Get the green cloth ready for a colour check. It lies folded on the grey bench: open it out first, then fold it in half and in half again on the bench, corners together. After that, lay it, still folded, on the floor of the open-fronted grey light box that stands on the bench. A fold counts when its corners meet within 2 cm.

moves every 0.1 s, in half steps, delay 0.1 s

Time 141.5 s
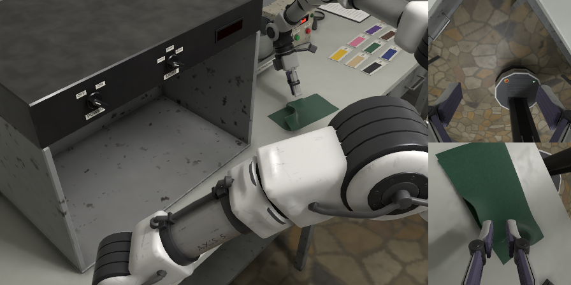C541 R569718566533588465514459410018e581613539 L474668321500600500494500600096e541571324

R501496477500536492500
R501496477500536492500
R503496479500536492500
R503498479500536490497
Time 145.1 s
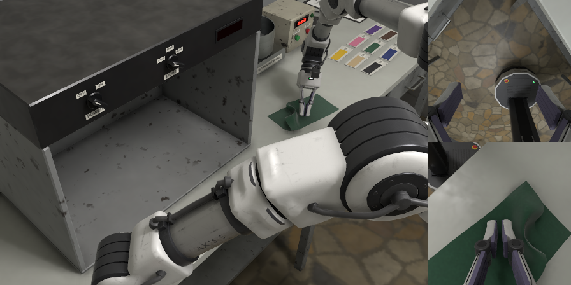C541 R575728551488576436401488505006e589621542 L474668321500600500494500600096e541571324

R501504498
R501506498
R501506498
R501504498
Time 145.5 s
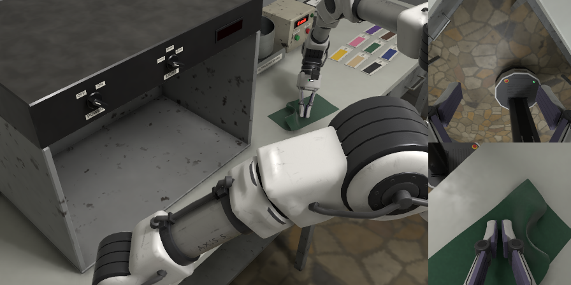C541 R575730551488576436401488505006e587624541 L474668321500600500494500600096e541571324

R501496498
hold
hold
hold
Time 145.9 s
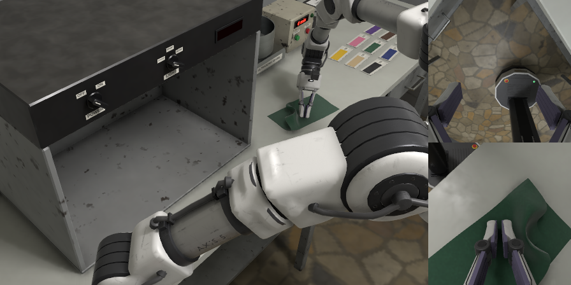C541 R575730551488576436401488505006e587624540 L474668321500600500494500600096e541571324

hold
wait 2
R501498498
R501498496500500500508
R497498497500500498500
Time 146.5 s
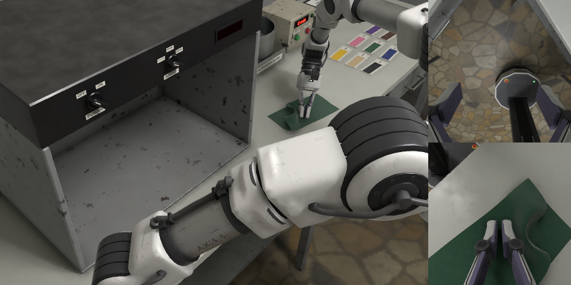C541 R575730551488576436401488505006e587624540 L474668321500600500494500600096e541571324

R493500497501500494512
R491500498501500494500
R491502498501500494509
R491500498501500496500
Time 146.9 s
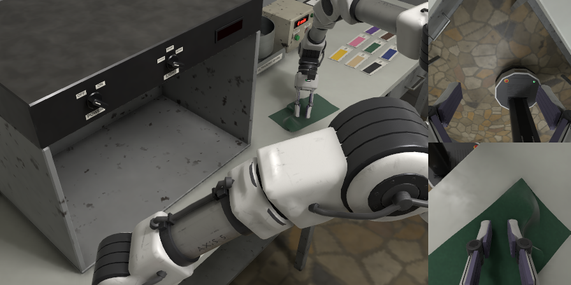C541 R573730551490576436400492505025e585625540 L474668320500600500494500600096e541571324

R491500498501500496508
R491500496
R493500496500500498509
R491500496
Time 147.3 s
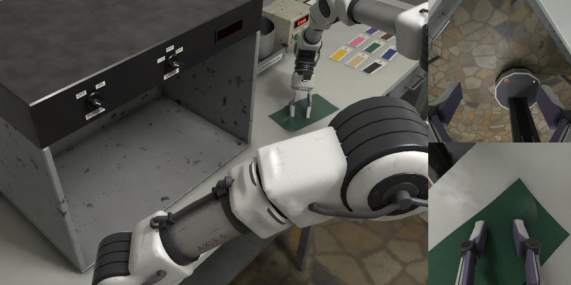C541 R571730551493577436400495505041e583625539 L474668321500600500494500600096e541571324

R491500498500500500509
R491500496500500500500
R493500496500500498509
R493500496
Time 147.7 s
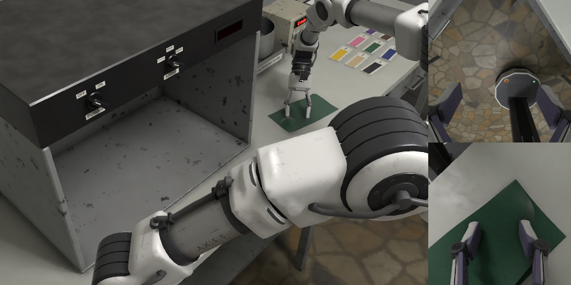C541 R569731551494576436400496505057e581627538 L474668321500600500494500600096e541571324

R493500496502500500509
R491500496
R491500496500500500510
R493502496
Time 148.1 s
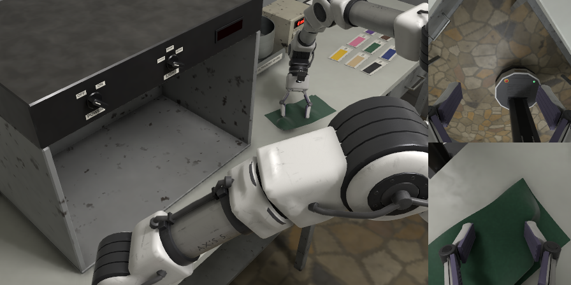C541 R567731550494577436400497505072e580627537 L474668321500600500494500600096e541571324

R492502494500500500509
R492500494
R492502494500500500509
R492504494
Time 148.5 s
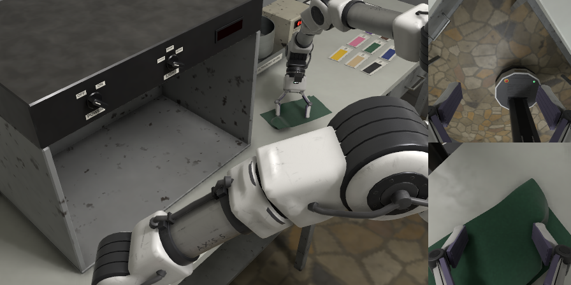C541 R565732550494576436400497505086e578629536 L474668321500600500494500600096e541571324

R492504494
hold
hold
R501500498
